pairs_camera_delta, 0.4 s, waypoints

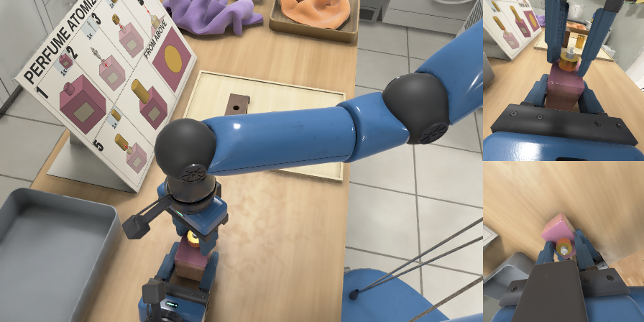R -74 121 672, -4 60 80, 77 53 -36, 42. L -79 162 698, 22 -61 76, 97 22 -11, 56. Base. Camera 703, 5 -60 -80

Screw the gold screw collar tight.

R: position x=+0 y=+0 z=+0 rotation rx=+0.7 ry=-12.9 rz=-17.2 | L: position x=+0 y=-1 z=+0 rotation rx=-0.3 ry=-0.4 rz=-0.4 grip=-6 | base forward=+0 left=+0 turn_left=+0.0
